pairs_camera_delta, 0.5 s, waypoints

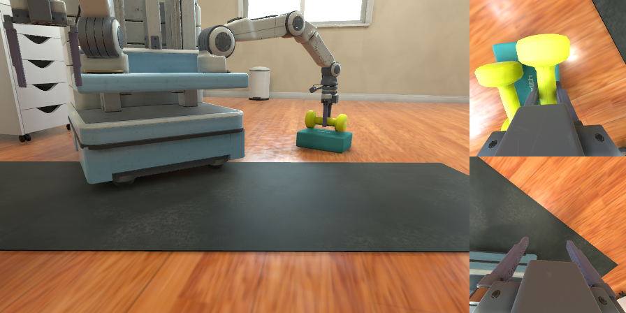R -349 -145 568, 0 96 28, -86 14 -50, 80. L 425 -152 1392, 0 96 28, -59 22 -78, 31. Camera 372, 0 -96 -28

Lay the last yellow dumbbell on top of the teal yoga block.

R: position x=+0 y=+0 z=+0 | L: position x=+0 y=+21 z=+6 rotation rx=+0.1 ry=+0.0 rz=+0.0 grip=-31
